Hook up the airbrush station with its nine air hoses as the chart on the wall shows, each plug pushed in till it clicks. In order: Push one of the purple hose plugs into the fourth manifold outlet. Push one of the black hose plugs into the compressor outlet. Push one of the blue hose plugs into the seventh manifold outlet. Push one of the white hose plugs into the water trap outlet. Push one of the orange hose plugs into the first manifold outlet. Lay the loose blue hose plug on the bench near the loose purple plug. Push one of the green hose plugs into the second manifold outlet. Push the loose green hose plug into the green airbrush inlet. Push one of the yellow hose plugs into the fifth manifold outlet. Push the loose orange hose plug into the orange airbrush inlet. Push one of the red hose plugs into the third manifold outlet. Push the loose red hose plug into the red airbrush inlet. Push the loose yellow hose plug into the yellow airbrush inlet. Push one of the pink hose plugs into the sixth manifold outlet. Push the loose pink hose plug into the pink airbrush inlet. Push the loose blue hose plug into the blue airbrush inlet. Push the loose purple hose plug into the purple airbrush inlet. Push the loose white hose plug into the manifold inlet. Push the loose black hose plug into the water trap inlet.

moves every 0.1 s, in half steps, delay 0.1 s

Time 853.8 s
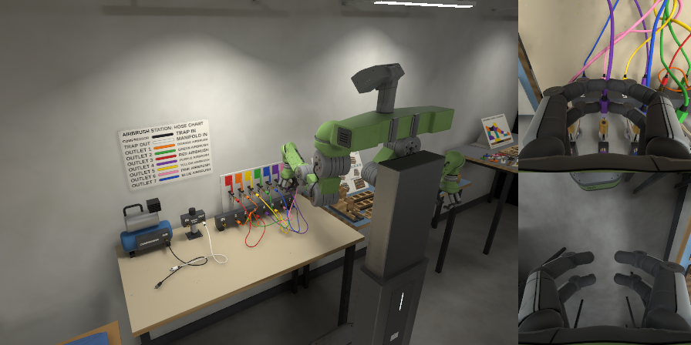C523 R729699594500600499458501591025t518479631i518521630m482521631r482479631e660663572 L536701651501600499413500451000t519508631i518495630m482488629r482512629e554644576

L492498512
L492498510
L492496510
L492498512
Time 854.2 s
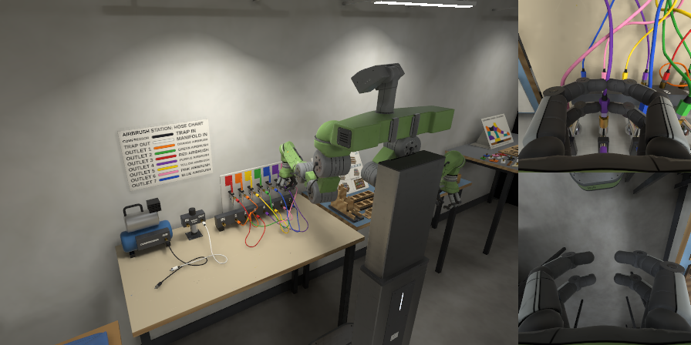C523 R729699593500600499458501591025t518479631i518521630m482521631r482479631e660663572 L535701654501600498413500451000t519508631i518495630m482488629r482512629e552642580

L490498516
L488498516
L490498514
hold
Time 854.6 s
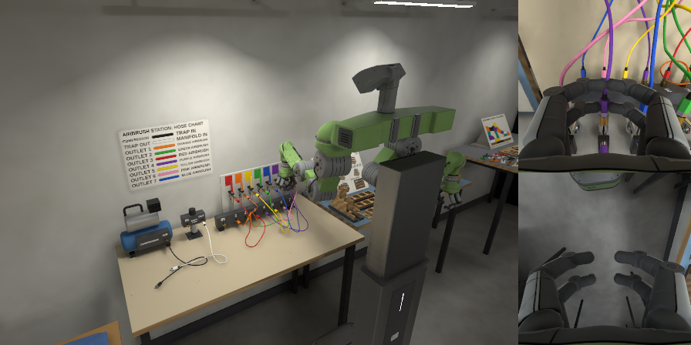C523 R729699593500600499458501591025t518479631i518521630m482521631r482479631e660663572 L534701655500600498413500451000t519508631i518495630m482488629r482512629e552641582

L490496512
hold
hold
L494496506
L498496502
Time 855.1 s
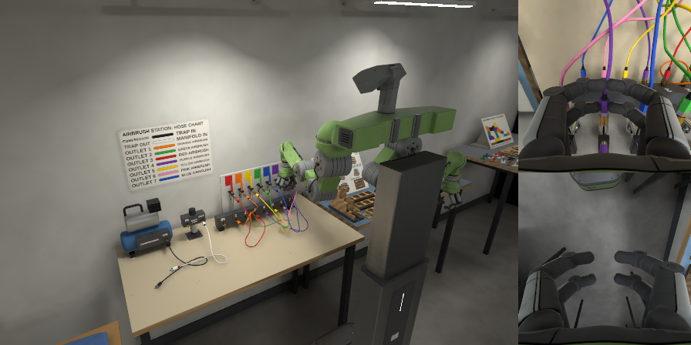C523 R729699593500600499458501591025t518479631i518521630m482521631r482479631e660663572 L534701655500600498413500451000t519508631i518495630m482488629r482512629e552641582

L500496496
L502496490
L502496490
hold
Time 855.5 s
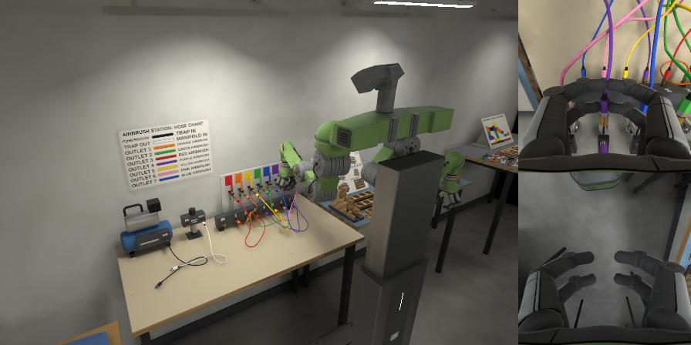C523 R728699594501600498458502591025t518479631i518521630m482521631r482479631e660663572 L534701655501600499413500451000t519508631i518495630m482488629r482512630e552642580

hold
hold
hold
L500496494
